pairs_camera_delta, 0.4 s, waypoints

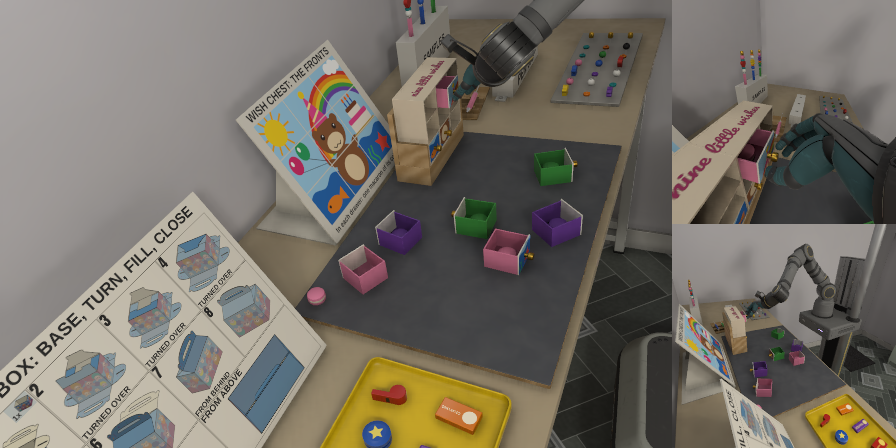R 231 -244 1085, -38 44 81, 56 -59 58, 24, tips 13 21 104, 18 58 105, 4 58 106. Base. Camera 677, -19 -77 -61

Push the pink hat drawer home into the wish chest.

position x=-6 y=-2 z=+3 rotation rx=-0.1 ry=+0.3 rz=-0.4 grip=+1 thumb thumb_x=+0 thumb_y=+0 thumb_z=+0 middle middle_x=+0 middle_y=-1 middle_z=+0
